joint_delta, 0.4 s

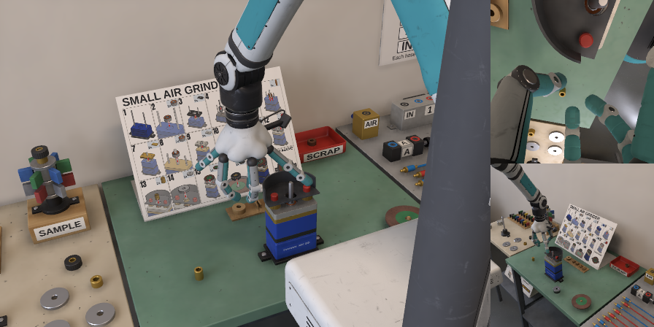R joints -15 29 114 0 37 -125, 528 123 187, 0 0 -100, -76 65 0, 31, tips 0 -24 147, 113 -37 129, 14 19 146, -14 19 146, -113 -37 129. Torso joints 830. Base. Camera -272 417 775, 80 -29 -53, -37 -93 -5

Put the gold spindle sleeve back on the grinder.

R418601443501455933500t500500500i500500500m500500500r500500500l501500500
